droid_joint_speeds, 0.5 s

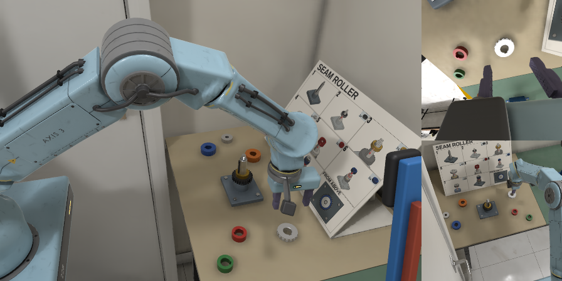R joints 13 52 17 82 -34 58 -90, 661 -31 101, 0 0 -100, 99 -10 0, 60. Torso joints 542. Base. Camera 384 -504 668, 20 78 -60, 97 -24 0

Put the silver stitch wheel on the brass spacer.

[0.07, 0.14, 0.05, -0.02, -0.10, -0.11, -0.32, 0.17, 0.000, 0.000, 0.000, 0.000]
